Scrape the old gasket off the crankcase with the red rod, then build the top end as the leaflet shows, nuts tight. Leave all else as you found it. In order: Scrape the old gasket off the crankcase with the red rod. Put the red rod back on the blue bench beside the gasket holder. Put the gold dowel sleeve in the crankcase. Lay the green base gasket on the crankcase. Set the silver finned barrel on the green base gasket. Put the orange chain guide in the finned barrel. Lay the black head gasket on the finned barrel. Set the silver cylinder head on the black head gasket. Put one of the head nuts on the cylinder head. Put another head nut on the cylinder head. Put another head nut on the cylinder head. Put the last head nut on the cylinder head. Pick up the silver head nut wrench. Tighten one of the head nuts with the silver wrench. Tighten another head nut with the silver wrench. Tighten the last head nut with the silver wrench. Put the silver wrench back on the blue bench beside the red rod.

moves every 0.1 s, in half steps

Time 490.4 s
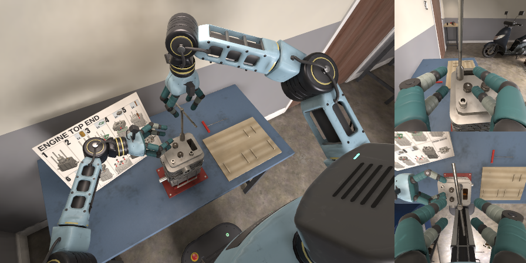C557 R495619351499600499587501550040t519472630i519528630m481525630r481472630e570581344 L481655346588526539541500409040t519528631i519472631m481472631r481528631e439638246

Rt500495501i500505501r500495501
hold
R502506499500498500500t500504500i500494500m500494500r500506500
R500520500500494500500t500516497i500476494m500475494r500524494
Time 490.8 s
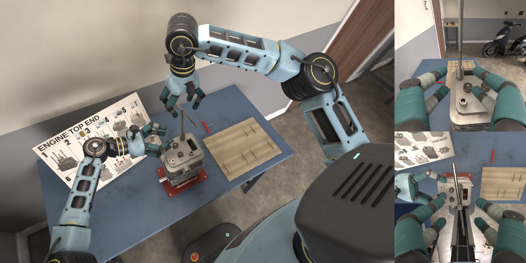C557 R495619351499600499587501550049t519467631i519532631m481532631r481468631e570581344 L481655346588526539541500409040t519528631i519472631m481472631r481528631e439638246

R500532500500490500500t500505500i500495500m500495500r500505500
R500538500502486501500t500502500i500499500m500499500r500501500
R502540499502486501500t500510498i500487497m500488497r500513497
R502540499500486500500t500504500i500499501m500500501r500501501
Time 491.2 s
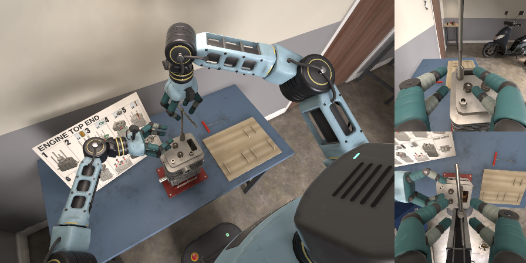C557 R495624351499600500584501555032t519474631i519523630m481523630r481477630e571584345 L481655346588526539541500409040t519528631i519472631m481472631r481528631e439638246

R502532499500490500500t500502501i500500501r500500501
Rt500497502i500506502r500494502
Rt500499501
hold
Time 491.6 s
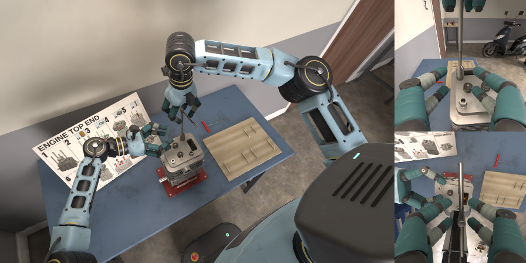C557 R495629351500600500581501559026t519479631i519521631m481521631r481479631e571585346 L481655346588526539541500409040t519528631i519472631m481472631r481528631e439638246

hold
Rt500505500i500496500m500496500r500504500
hold
Rt500505500i500496500m500496500
Rt500505500i500496500m500496500r500504500
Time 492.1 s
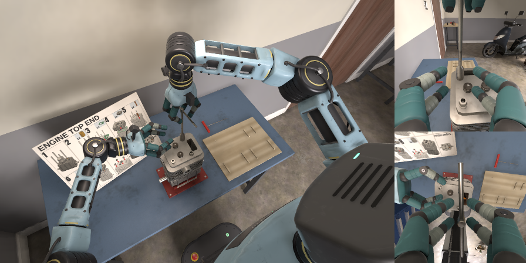C557 R495629351500600500581501559018t519483631i519518631m481518631r481482631e571585346 L481655346588526539541500409040t519528631i519472631m481472631r481528631e439638246

Rt500505500i500496500m500496500r500504500
Rt500505500i500496500m500496500r500504500
Rt500505500i500496500m500496500r500504500
Rt500505500i500496500m500496500r500504500
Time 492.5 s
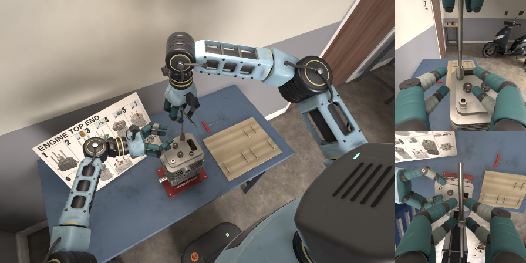C557 R495629351500600500581501559009t519489631i519514631m481514631r481486631e571585346 L481655346588526539541500409040t519528631i519472631m481472631r481528631e439638246

Rt500505500i500496500m500496500r500504500
Rt500505500i500496500m500496500r500504500
Ri500496500m500496500r500504500
Ri500496500m500496500r500504500
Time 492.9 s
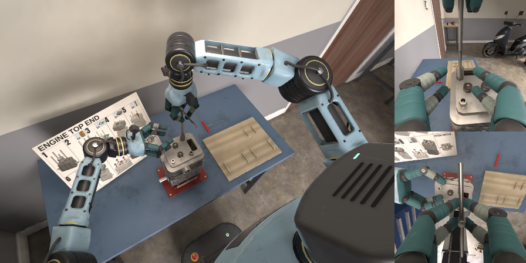C557 R495629351500600500581501559000t519495631i519509631m481509631r481491631e571585346 L481655346588526539541500409040t519528631i519472631m481472631r481528631e439638246

Ri500500501m500501500r500499500
Rt500512494i500484492m500485492r500515492
Rt500525483i500465474m500466475r500534475
Rt500535470i500453451m500455453r500545453
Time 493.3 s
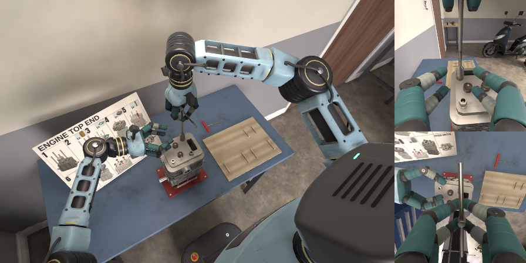C557 R495629351500600500581501559000t519498630i519507630m481505629r481495629e571585346 L481655346588526539541500409040t519528631i519472631m481472631r481528631e439638246

Rt500536466i500452444m500455447r500545447
Rt500535467m500455447
Rt500534468
R504492499t500534469r500544448
R504486499
R504480499
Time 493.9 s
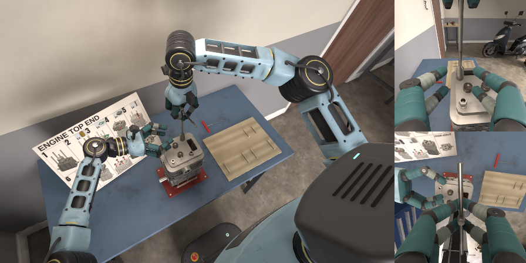C557 R495628351500600500581501559000t519499629i519507630m481504629r481496629e571585346 L481655346588526539541500409040t519528631i519472631m481472631r481528631e439638246

R505478497
R504476499
R504472499
R506464500i500454446m500451442r500538456
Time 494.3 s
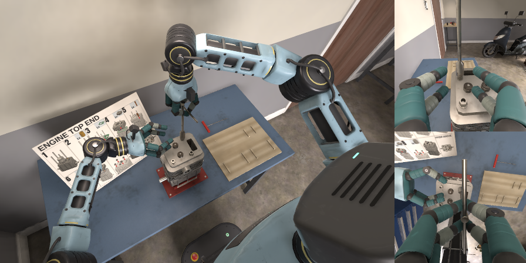C557 R495624351500600500581501559000t519504626i519507631m481507631r481503625e570584345 L481655346588526539541500409040t519528631i519472631m481472631r481528631e439638246

R506456500t500529474i500453444m500453443r500537457
R506450502
R504450501
R504464499
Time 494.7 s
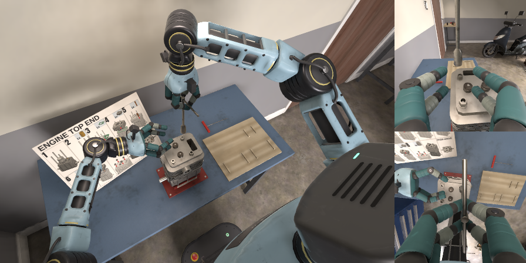C557 R495616352500600500581501559000t519503626i519507631m481508631r481502625e569581343 L481655346588526539541500409040t519528631i519472631m481472631r481528631e439638246

hold
R505492497i500452443
Rm500451442
hold
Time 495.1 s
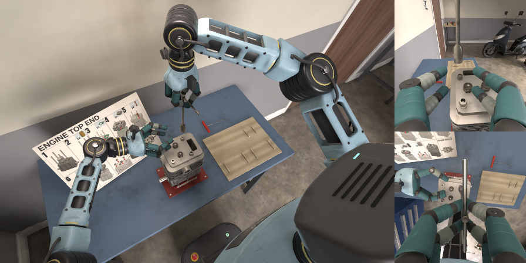C557 R495615352500600500581501559000t519503626i519508631m481508632r481503625e569580342 L481655346588526539541500409040t519528631i519472631m481472631r481528631e439638246

hold
R503488490i500452442 L505496474t500497499i500506499m500505499r500495499
R502480478500502500500 L505494450t500488497i500519495m500518495r500481495
R499480463500504500500 L504492431t500495500i500505500m500505500r500495500
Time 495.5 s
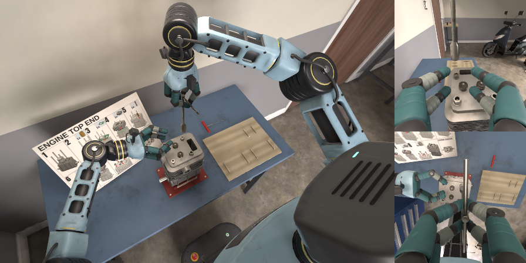C557 R495613350500600499581501559000t519503626i519509632m481508632r481503625e569580342 L481655342588526540541500409024t519521630i519481630m481480629r481519629e438638243

R499488450502506501500e497486489 L503490424t500492501i500504501m500507501r500493501
R498494446500506500500e499486489 L505492425t500499502i500501502m500500502r500500502e492494434
R500496446500508500500 L507496425t500497501m500502501r500498501e498498435
R499496448500508500500 L513500443t500495500i500505500m500504500r500496500e502504451
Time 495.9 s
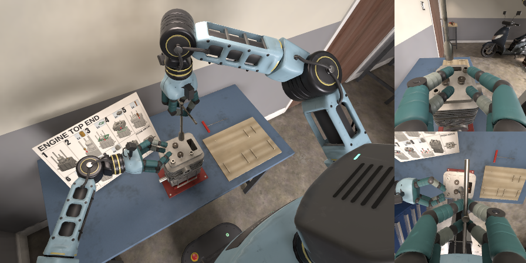C557 R494612341500600500583500556000t519503626i519509632m481508632r481503625e569577340 L482654330588526540541500409019t519518631i519483631m481482631r481517631e436636231

R497496450500508500500i500450441 L518504461i500504500r500496500
R497498448500508500500 L523508483t500496498i500506498m500505498r500494498
R497498448 L522510495t500487494i500520491m500519492r500481491
R497496448499508502500 L516508502t500496499i500506498m500505499r500495498
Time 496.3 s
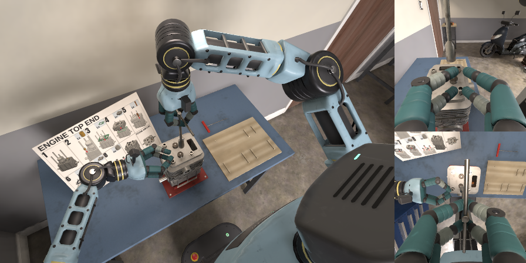C557 R493612333500600500585500552000t519503626i519509632m481508632r481503625e568576338 L484655327588526540541500409000t519509628i519494628m481492628r481507627e437637227

R499494450 Lt500491497i500514494m500513495r500487495
R499496463498506499500 L506500500t500506503i500492504m500493504r500508504
hold
hold
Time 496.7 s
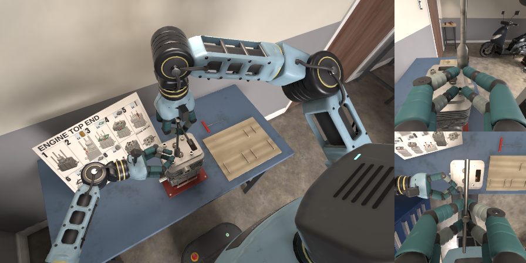C557 R492612327500600500587500549000t519503626i519509632m481508632r481503625e567575337 L485656327588526539541500409006t519512630i519490630m481489630r481511630e437637227

hold
hold
hold
Li500499500
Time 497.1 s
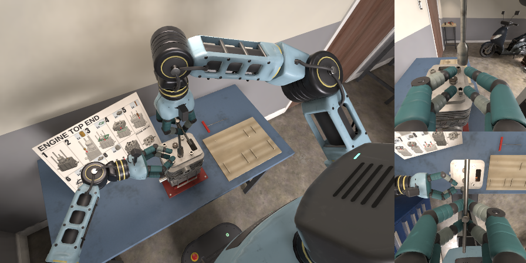C557 R492612327500600500587500549000t519503626i519509632m481508632r481503625e566575337 L485656327588526539541500409010t519514631i519487631m481487631r481514631e437637227

hold
R501508498501498502500
R497518497 L505498497
R493524496
